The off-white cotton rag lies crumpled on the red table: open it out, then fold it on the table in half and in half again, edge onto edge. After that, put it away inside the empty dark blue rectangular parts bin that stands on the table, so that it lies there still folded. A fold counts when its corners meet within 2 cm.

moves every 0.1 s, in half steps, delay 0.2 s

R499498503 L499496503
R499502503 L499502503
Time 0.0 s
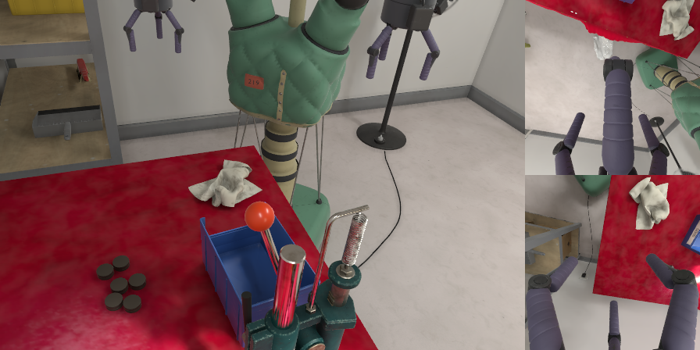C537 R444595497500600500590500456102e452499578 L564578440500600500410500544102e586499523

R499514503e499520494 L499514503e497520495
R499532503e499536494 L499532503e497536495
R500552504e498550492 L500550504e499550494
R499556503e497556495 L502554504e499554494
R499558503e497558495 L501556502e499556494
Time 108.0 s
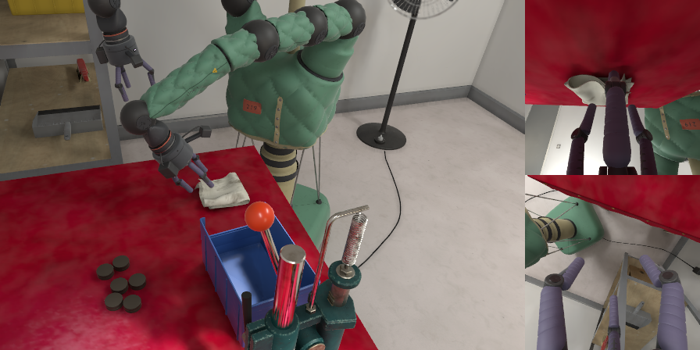C537 R420639528520598501466509406087e435525591 L472672472553583518432528568062e505589511

L505492533
L493486537
L489480537
L485474538
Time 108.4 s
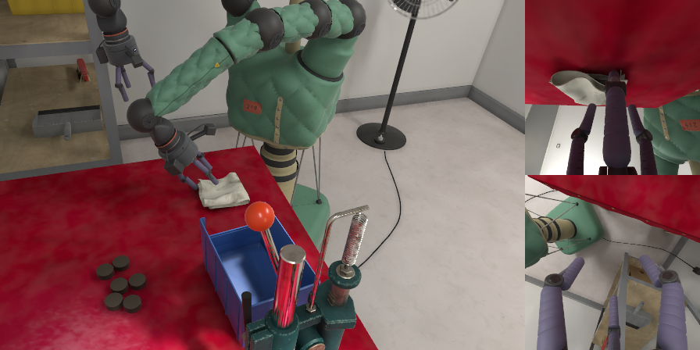C537 R420639528521598501466509406087e435525591 L473672477553583518432528568062e506583511

L483470539
L483468533
L485468525
L494476514
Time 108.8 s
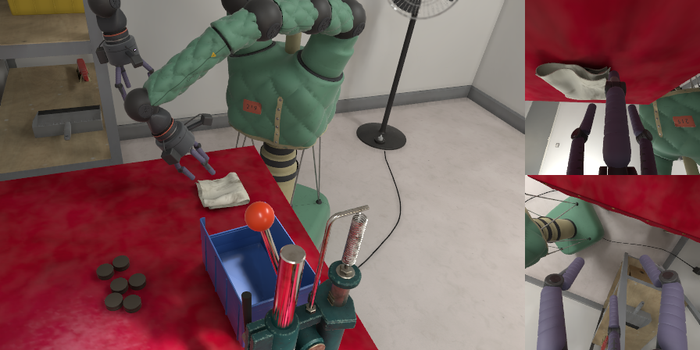C537 R420639528520598501466509406087e435525591 L470668483553583518432528568062e505578513

hold
hold
hold
hold
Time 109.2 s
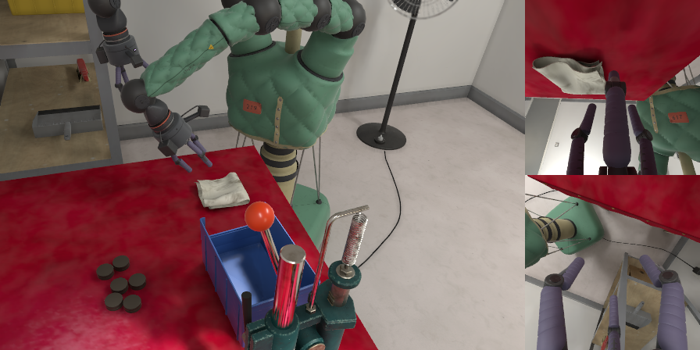C537 R420639528520598501466509406087e435525591 L469665485553583518432528568062e504576514

hold
L500498500
hold
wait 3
L505496491496500511489
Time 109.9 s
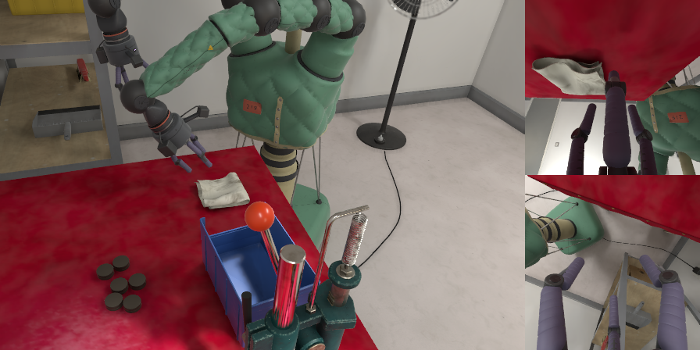C537 R420639528520598501466509406087e435525591 L468665484553583518432528568062e504576514

L508498480492500524466
L514498464486500540500
L519502457483500553460
L519506456481500558469
L518512463480500556484
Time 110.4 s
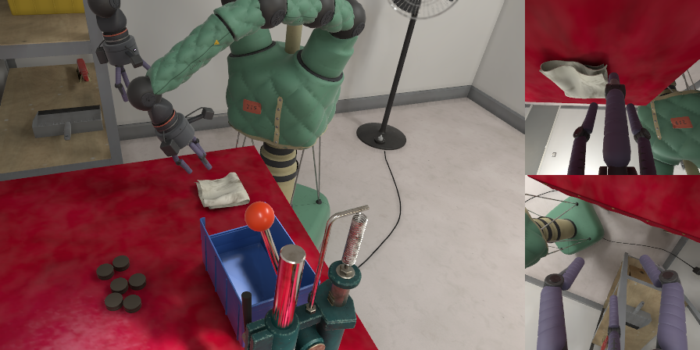C537 R420639528521598501466509406087e435525591 L469666481541590514429522567040e512565511

L515520471482500551500
L511526481483500544500
L505534493490500529500
L501538506494500516500
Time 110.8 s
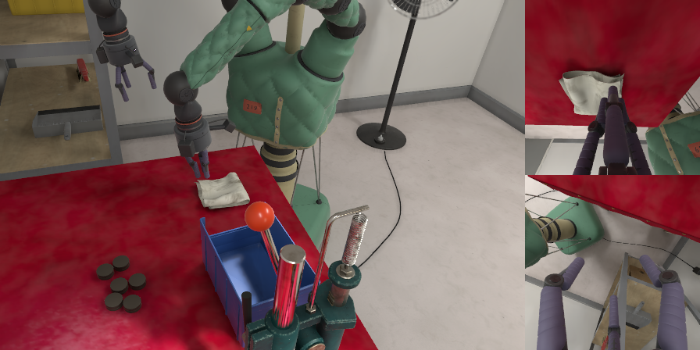C537 R420639528521598501466509406087e435525591 L472669474511599504425506566015e526553508

L498538514
L496532515499500503503
L498520514
L499506512499500503511
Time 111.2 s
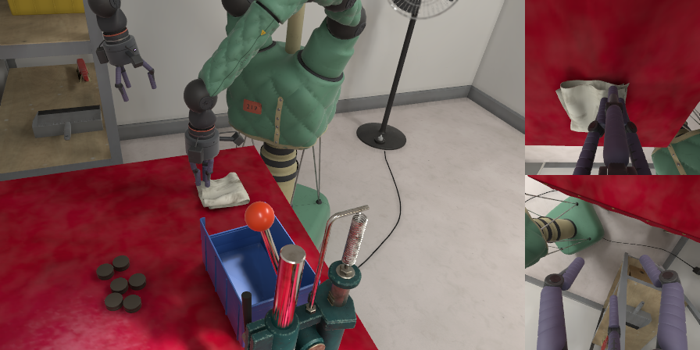C537 R420639528521598501466509406087e435525591 L472675475501600500424500565015e527555507

L499484507
L503468501
L510456480500500500496
L519452456500500500490
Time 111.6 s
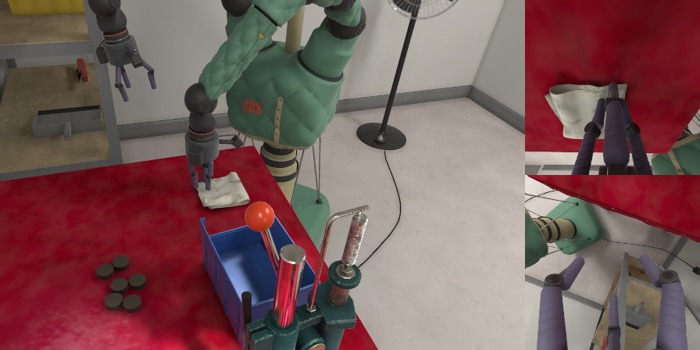C537 R420639528520598501466509406087e435525591 L471676477500600500424500565026e527554508

L527464427
L533482413500500500488
L530508424
L523526447
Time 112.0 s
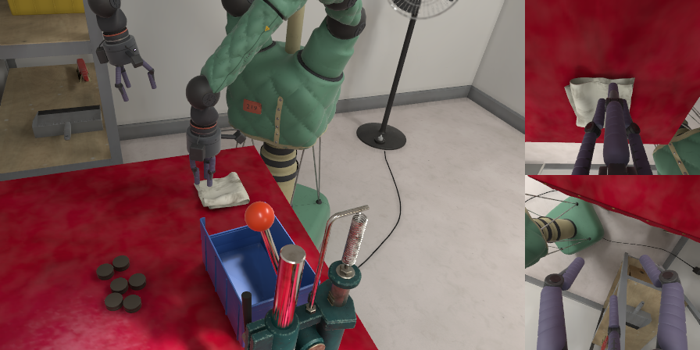C537 R420639528520598501466508406087e435525591 L474670469500600500424500565014e531553505

L514538469
L508538480
L506528486
L505514491500500500510
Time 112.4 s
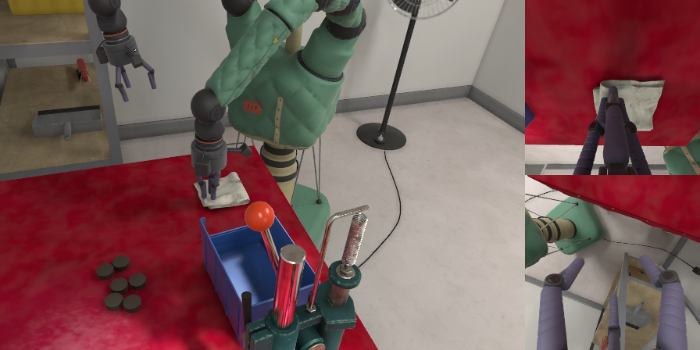C537 R420639528520598501466508406087e435525591 L478674459500600500424500565014e532559501

L505498496
L504482498500500500513
L509462505
L520444515499498503519
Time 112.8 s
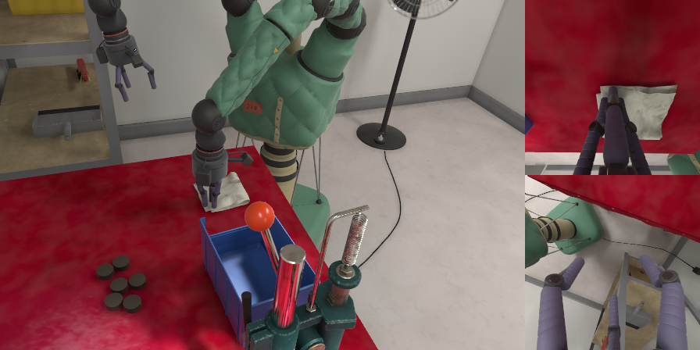C537 R420639528520598501466508406087e435525591 L478677458500600500424500566014e532561501

L544448536498498505500
L571462559495496509525
L592482576496496511500e576420515
L599490581495496513505e580426515
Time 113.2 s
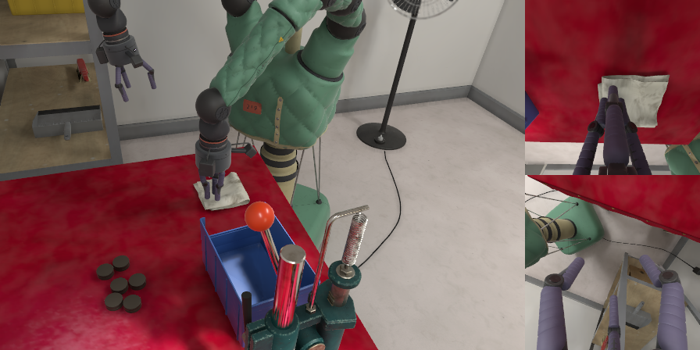C537 R420639528521598501466509406087e435525591 L482670461498600499424499565029e538551503

L588494573496496511500e569442514
L569496560497498508500e553466517
L542496537500498504500e532484511
Le515494504
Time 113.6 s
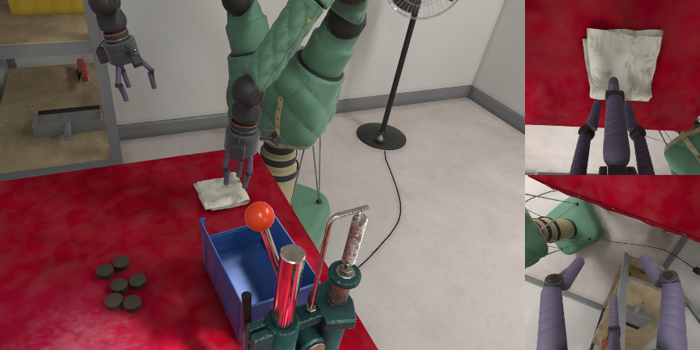C537 R420639528521598501466509406087e435525591 L497668473491600496422496563042e551539506

hold
hold
L501498502
hold
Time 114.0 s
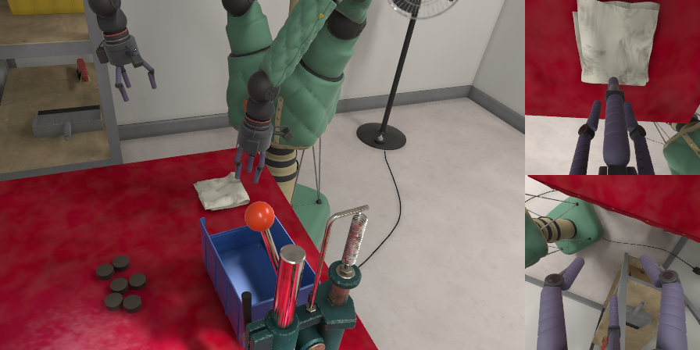C537 R420639528520598501466509406087e435525591 L501668476490599496422495563042e553538507

L501504502
L502518499
L502536499500502500500
L502548499
L500548500
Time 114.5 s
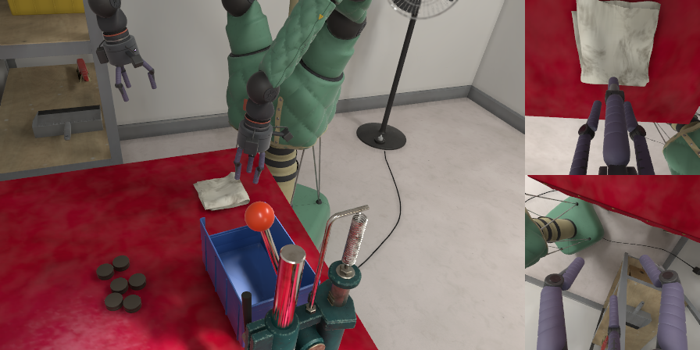C537 R420639528520598501466508406087e435525591 L501670476490599496422495563042e552540506

L500534500
L501520502500498500492
L498506501
L496500500500496500484
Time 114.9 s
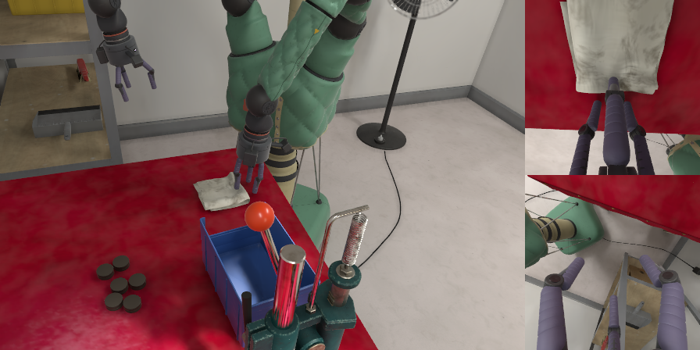C537 R420639528520598501466509406087e435525591 L501678476490599497423495563042e550545503

L492500497500500500500
L492500497500502500479
L492500497500500500500
L493500499499498498491
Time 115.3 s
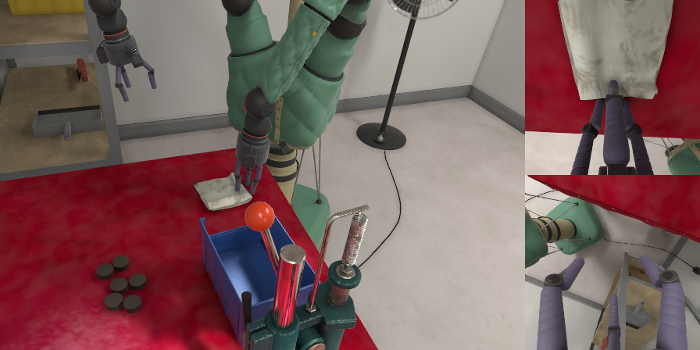C537 R420639528520598501466509406087e435525591 L500678475490599496422494562024e549546503

L490500498499500498491
L493502499500502500494
L493502499500500500495
hold
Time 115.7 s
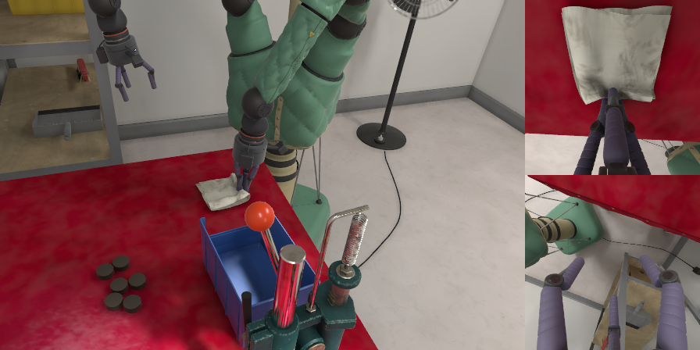C537 R420639528520598501466509406087e435525591 L498678475490599496422495562008e548546503

L497502499500500500500
L500502500500504500500
hold
L501502502
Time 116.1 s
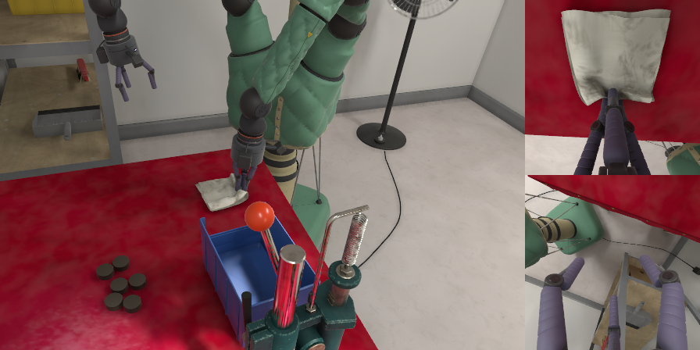C537 R420639528520598501466508406087e435525591 L497678475490599496422495562007e548546503

hold
hold
L496486500499496503500
L493466499498492505500
L484432494495486509500
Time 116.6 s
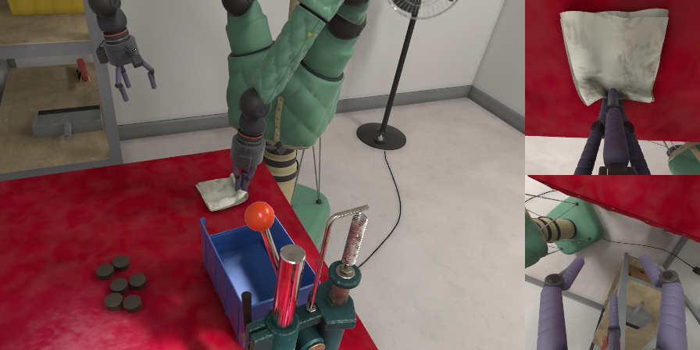C537 R420639528520598501466509406087e435525591 L497678475490599496423495563007e548546503

L480402492493480512500
L481380487492472515500
L487372482491464518500
L502372472488454517500
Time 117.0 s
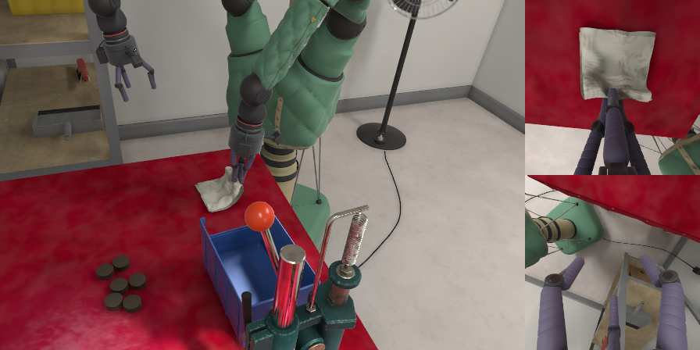C537 R420639528520598501466509406087e435525591 L494664473485598491417492555007e551537509

L515376466488444517500
L527380458487438515500
L530386452486436513500
L529394435486434511500
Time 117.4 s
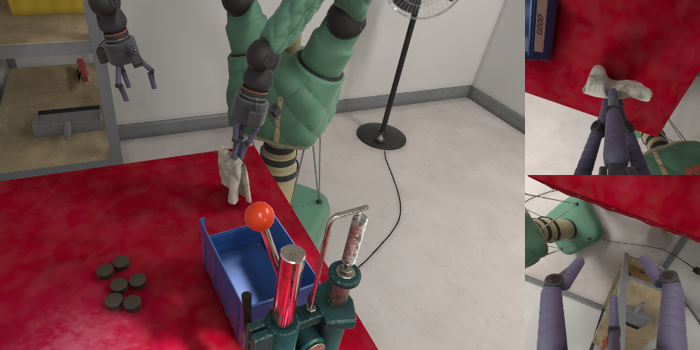C537 R420639528521598501466509406087e435525591 L495644468480596479405486529007e559525518

L524406417485434510500
L520418399484434508500
L516426386483434506500
L513434379482436504500
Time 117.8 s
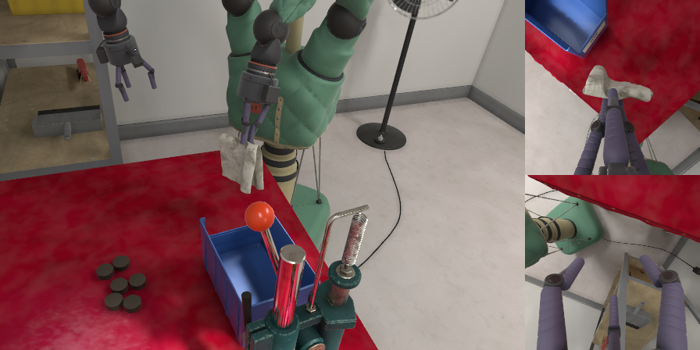C537 R420639528520598501466509406087e435525591 L499627455485592464402481493007e564521523

L513438374481436502500
L514452371482440500500
L513466370481444498500
L514482367481448493500
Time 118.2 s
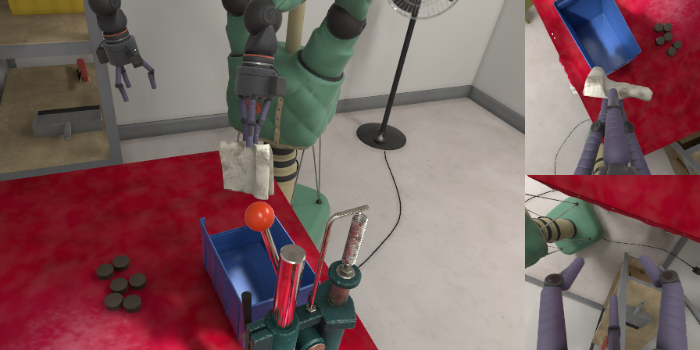C537 R420639528520598501466508406087e435525591 L501617434499588453411477460007e558525519

L513492365480450492500
L512498368482454491500
L511500375482458491500
L510500400485466492500
